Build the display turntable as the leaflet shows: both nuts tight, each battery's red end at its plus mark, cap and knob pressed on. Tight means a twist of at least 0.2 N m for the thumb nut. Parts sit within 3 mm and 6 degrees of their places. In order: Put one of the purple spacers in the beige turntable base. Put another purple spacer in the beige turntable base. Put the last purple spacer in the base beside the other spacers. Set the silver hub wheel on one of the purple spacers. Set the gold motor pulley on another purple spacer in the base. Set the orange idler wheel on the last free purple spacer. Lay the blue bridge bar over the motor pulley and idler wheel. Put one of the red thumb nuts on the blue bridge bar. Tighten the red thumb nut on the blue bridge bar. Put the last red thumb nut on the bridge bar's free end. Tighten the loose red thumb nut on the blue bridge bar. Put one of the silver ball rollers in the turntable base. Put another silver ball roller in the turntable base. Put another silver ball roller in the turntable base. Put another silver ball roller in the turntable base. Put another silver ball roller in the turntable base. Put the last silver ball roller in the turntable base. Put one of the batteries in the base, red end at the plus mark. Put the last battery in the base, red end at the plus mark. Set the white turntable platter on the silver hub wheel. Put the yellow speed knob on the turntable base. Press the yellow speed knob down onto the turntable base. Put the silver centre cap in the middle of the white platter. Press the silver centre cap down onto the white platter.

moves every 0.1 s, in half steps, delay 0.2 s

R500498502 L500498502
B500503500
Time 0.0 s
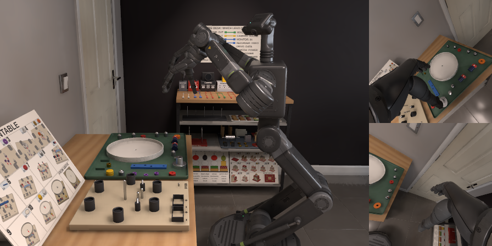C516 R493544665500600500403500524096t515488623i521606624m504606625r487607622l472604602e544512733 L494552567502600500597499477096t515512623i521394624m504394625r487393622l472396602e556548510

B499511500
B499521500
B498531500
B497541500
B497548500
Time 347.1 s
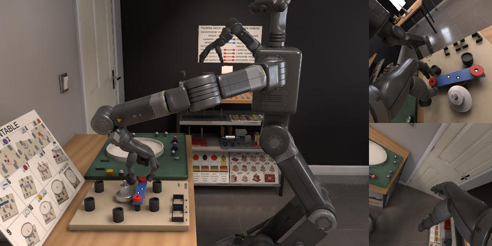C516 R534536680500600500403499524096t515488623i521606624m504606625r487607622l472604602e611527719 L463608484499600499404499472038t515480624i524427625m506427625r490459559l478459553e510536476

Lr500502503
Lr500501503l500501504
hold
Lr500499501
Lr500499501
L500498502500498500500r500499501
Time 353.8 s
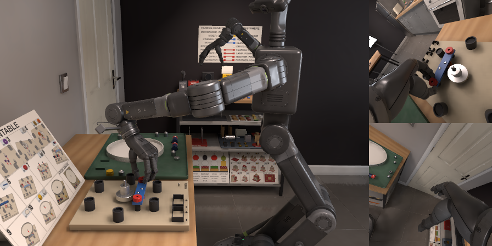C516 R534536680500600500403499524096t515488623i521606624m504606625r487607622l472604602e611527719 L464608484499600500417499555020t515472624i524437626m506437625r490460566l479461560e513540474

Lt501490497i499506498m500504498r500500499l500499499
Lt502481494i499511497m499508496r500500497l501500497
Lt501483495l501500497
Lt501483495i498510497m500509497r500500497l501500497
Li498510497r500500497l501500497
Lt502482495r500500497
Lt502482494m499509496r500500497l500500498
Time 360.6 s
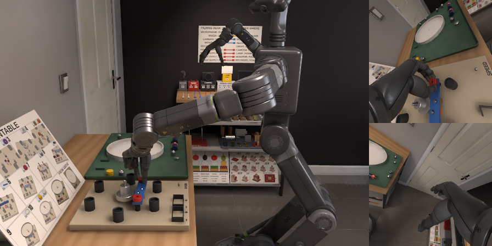C516 R534536680499600500403499524096t515488623i521606624m504606625r487607622l472604602e611527719 L464608483500600499536499407014t516469624i524440625m505440625r490457556l478458551e540533454

hold
Le498492500
hold
L500500502
hold
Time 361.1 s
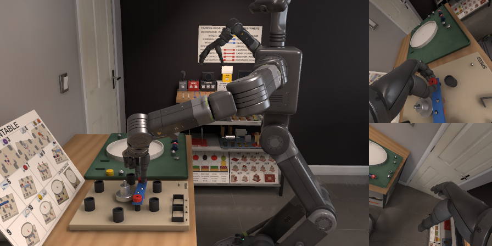C516 R534536680499600500403499524096t515488623i521606624m504606625r487607622l472604602e612527719 L464608483501600499528499404014t517468624i524439626m505440625r490457556l478458551e538533455

hold
Lt501467485i497518493m500516492
Lt501465483i497519492m500517491
L500500502498504500500t501464483
L500500502498512500500
L500500502500520500500
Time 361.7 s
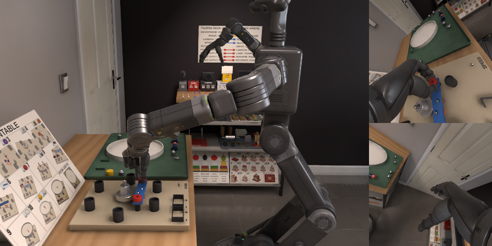C516 R534536680500600500403499524096t515488623i521606624m504606625r487607622l472604602e612527719 L464608483501600499529499404014t517468624i524440625m506440625r490457556l478458551e538533455

L500498502500524498500
L500498502500524498500
L500498502500522498500
L500498502500516500500
hold
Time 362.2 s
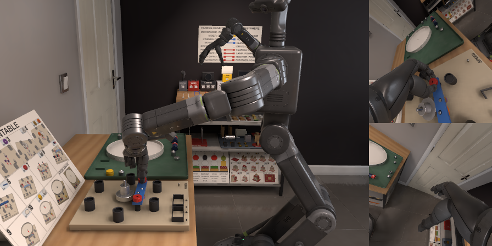C516 R534536680500600500403499524096t515488623i521606624m504606625r487607622l472604602e612527719 L463608483501600500511499401014t517468624i525440625m507440625r490457556l478458551e534534457

hold
L500498502498502498500
L500498502498512498500
L500498502498524500500
L502500502500534500500
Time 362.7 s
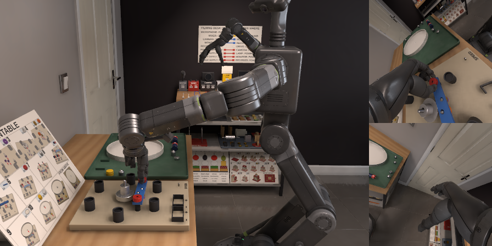C516 R534536680500600501403499524096t515488623i521606624m504606625r487607622l472604602e612527719 L463608483501600499506499400014t517469624i525440625m507440625r490457556l478458551e532535458

L502500502500534500500
L500500502500522498500
L500500502498510498500
hold
hold
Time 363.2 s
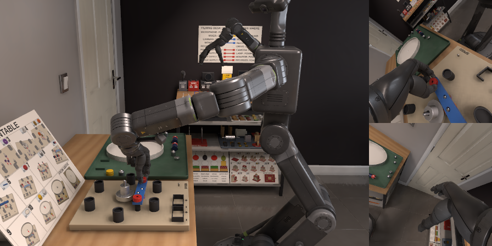C516 R534536680500600500403499524096t515488623i521606624m504606625r487607622l472604602e612527719 L463608483500600499483500401014t517469624i525440625m507440625r490457556l478458551e527536461

L502500502500506500500e493494503
L502500502500512500500
L502500502498516498500
L502500502498516498500
Lt499464482m498518490
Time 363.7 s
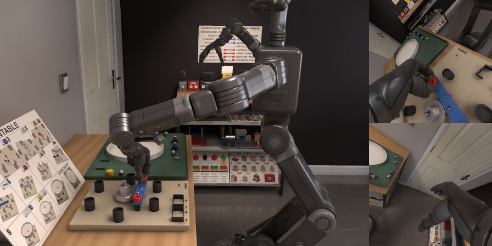C516 R534536680500600500403499524096t515488623i521606624m504606625r487607622l472604602e612527719 L463608483500600499478499403014t517469624i525440625m507440625r490457556l478458551e526535462

L502500500
L500500500500502500500t500463482i496518493m500519490
Lt505465483i496517493m504515493
hold
Lt504466483i494520491m500516492
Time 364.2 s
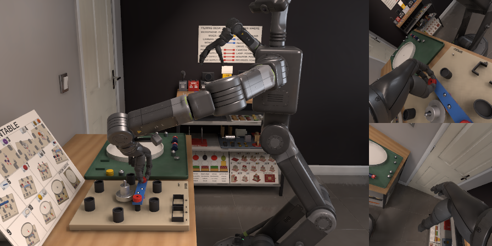C516 R534536680499600501403499524096t515488623i521606624m504606625r487607622l472604602e612527718 L463608482500600499472499404006t516464623i525441625m504443624r490457556l478458551e525536463

Lt503466483i495521491
hold
hold
L501500508t500474488i491512495m504510495
Lt500491497i496503499m502504499l499500500
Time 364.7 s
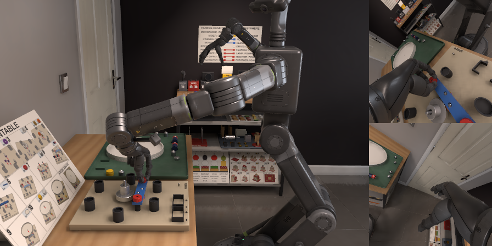C516 R534536680500600501403499524096t515488623i521606624m504606625r487607622l472604602e612527719 L463608482500600499472499404000t520462623i530446624m501448623r490457556l478458551e525536463

Lt499501500i499499500m499500500
Lt497504501i500498499m497495501r500501501l500501501
Lt497502499i500496499m498492502
L504506501t497501499i500496499m498491503
Lt495505500i499494500m498485505r500501503l501501503
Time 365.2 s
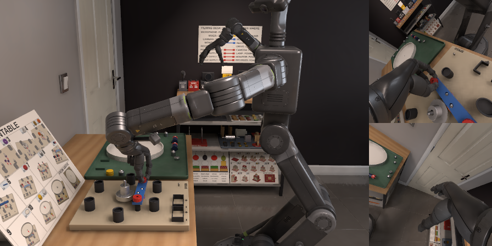C516 R534536680500600500403499524096t515488623i521606624m504606625r487607622l472604602e612527719 L463607483500600499472499404007t523467624i530440625m503451620r490458556l478459551e524536463

Lt493510500i498491500m499477506r500501505l501501504
Lt493511501i497493501m503473507r500501506l500501505
Lt496506500i497496500m505488502r500501505l500501505
Lt499501501i497499501m504501500r500501504
Li497500500
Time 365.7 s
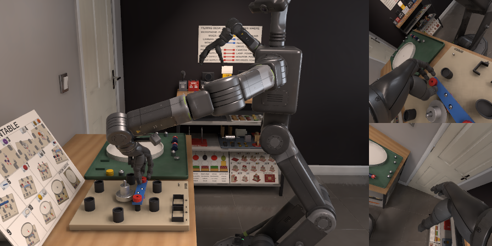C516 R534536680499600500403499524096t515488623i521606624m504606625r487607622l472604602e612527719 L464608483500600499472499404035t515477624i527430625m503425626r490459563l478460556e525536463

Ll501500501
Lt501494500i499506500m500504500
L500498500i500505500m500505500
Lt500495500i500505500m500505500
Lt500495500i500505500m500506500
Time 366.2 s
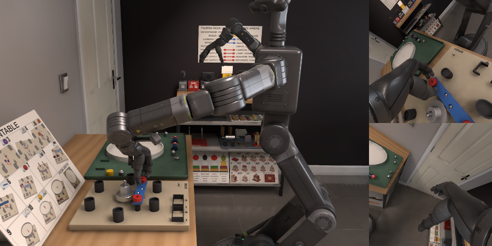C516 R534536680499600500403499524096t515488623i521606624m504606625r487607622l472604602e612527719 L464608483500600498472499404028t515475625i524433626m506430626r490460566l479461559e525536463

Lt500495500i500505500m500505500
Lt500495500i500506500m500506500
Lt500501500i500500499m500503500
Lt501485496i499507498m500507497r500499499l500500499
Lt503470488i497514495m499514493r500500497l500500497
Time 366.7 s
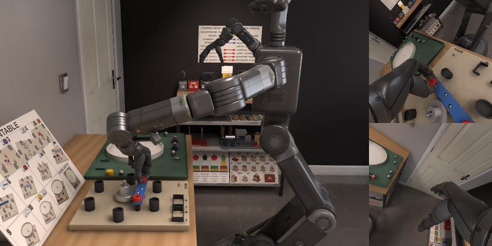C516 R534536680499600500403499524096t515488623i521606624m504606625r487607622l472604602e612527719 L464608483500600499472499404015t515469625i524439626m506438626r490460566l479461560e525536463

Lt505461481i496520493m499519490
Lt505466483i497517493m499518491r500500497l501500497
Lt506465482i497518492m500519490r500500497
Lt505472488i498514494m501516492r500500497l501499498
Lt505474489m501515493r500500497l500500498
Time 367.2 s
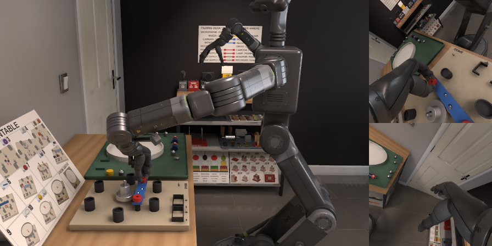C516 R534536680499600500403499524096t515488623i521606624m504606625r487607622l472604602e612527719 L464608483500600499472499404010t513466624i523442625m504439626r490460562l479461556e525536463

Lt504470487i498516494m499516492r500500497l500500498
Lt504467484i497517493m499518491r500499497l500500498
Lt503473489i497513495m499515493
L500498502498502500500t504472488i496514494l500499499
L500500502498510500500t505468485i496516493m499517491r499499499
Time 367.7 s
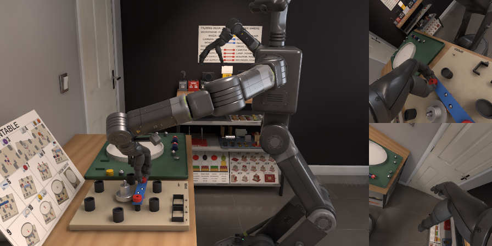C516 R534536680500600500403499524096t515488623i521606624m504606625r487607622l472604602e612527719 L463608483500600499472499404011t515466624i525442625m506439626r491460558l479460553e525536463

L500500502500518500500t504474489i497513495m500514493l500499499
L500500502500526500500r499499499
L500500502498528500500t504470487i497515494m500516492r500498499l500499499
L500498500498530500500t503466484i496518492m500517491l499499499
L502498500500528500500t502463481i496520491m500518490
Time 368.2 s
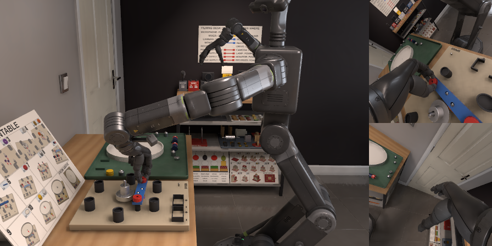C516 R534536680500600500403499524096t515488623i521606624m504606625r487607622l472604602e612527719 L463608483500600499459499409011t517466624i524441625m505440625r490458556l479459551e521536466

L502498500500518498500t503465483i496519492m500516492
Lt503464482
Lt503463481i494518492m502517491
Lt503470486i495515494m503513493
hold
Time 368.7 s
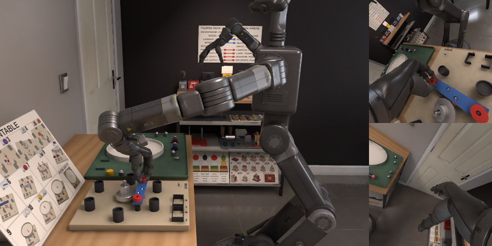C516 R534536680500600500403499524096t515488623i521606624m504606625r487607622l472604602e612527719 L463608483500600499445499417007t516465624i525442625m502443624r490457556l478458551e518537468

Lt504467484i496518492m503515492
Lt503464481i495522490m501517491
Lt500481493i498511496m500508496l500500501
Lt499500500i500499500m500499500
Lt499501500i500499500
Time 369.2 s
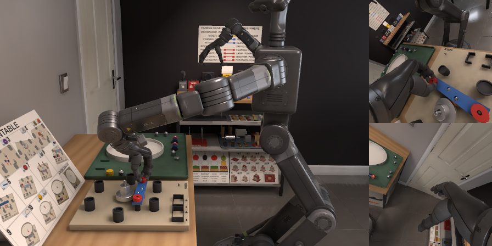C516 R534536680500600500403499524096t515488623i521606624m504606625r487607622l472604602e612527719 L463608483500600499445499417009t518466624i524440626m505443624r490457556l478458551e518537468

Lt500501500i500498500m500497500
Lt500501499i500498499m500497500
Lt500502499i500497499m500496500r500501501
Lt499508500i500492500m500491501r500502504l501502503
Lt498512500i499489500m501487501r500501505l500501504
Lt498509500i499492500m501491500r500501505l500501505
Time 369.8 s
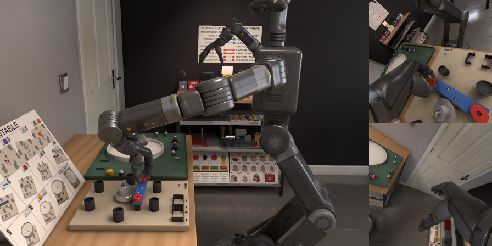C516 R534536680500600500403499524096t515488623i521606624m504606625r487607622l472604602e612527719 L463608483500600499445499417017t517469624i525436625m504438624r490457556l478458552e518537468

Lm501496500r500501505l500501504
Lm501499500r500501505l501501504
hold
hold
hold
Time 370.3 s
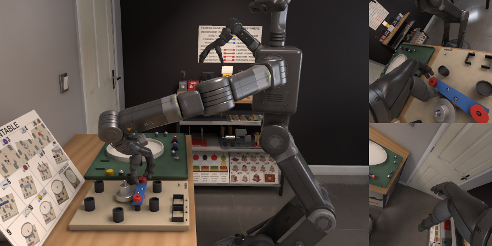C516 R534536680500600500403499524096t515488623i521606624m504606625r487607622l472604602e612527719 L463608483500600499445499417038t515480624i524427625m506427625r490459565l479461559e518537468

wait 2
L500498502500494500500
L498498502500482500500
L498498502500472500500
L498498502500466500500
L498498502500464502500
L498498500500466502500
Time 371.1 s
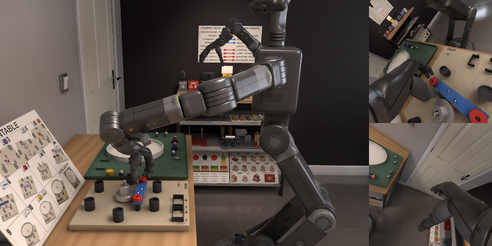C516 R534536680500600500403499524096t515488623i521606624m504606625r487607622l472604602e612527719 L463608483500600499457499410038t515480624i524426625m506427625r490459566l479461559e522537465

L498498500500476500500
hold
hold
hold
Lt501488501i498506501
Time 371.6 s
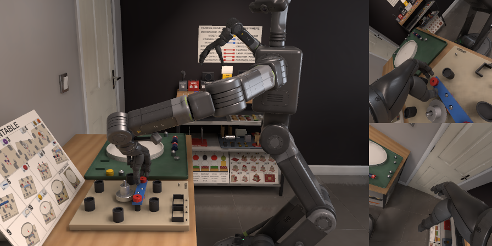C516 R534536680500600500403499524096t515488623i521606624m504606625r487607622l472604602e612527719 L463608483500600499477499403038t515480624i524426625m506427625r490459566l479461559e525536463

Lt501487501
Lt501486500i499506500
Lt501489499i500506500
Lt501489498i500506500
Lt501487497i499506500
